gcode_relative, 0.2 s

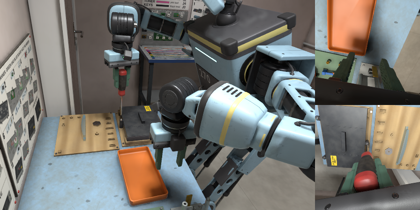R 469 -18 1048, 0 -1 -100, 96 28 0, 29. L 392 320 959, 0 0 -100, -100 2 0, 50. Base. Camera 599 758 1399, -30 -82 -48, -95 29 9

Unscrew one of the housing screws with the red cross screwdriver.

T1 G91 G1 X-0.9 Y-0.4 Z0.5 A0.1 B0.5 C-25.3 S0.1
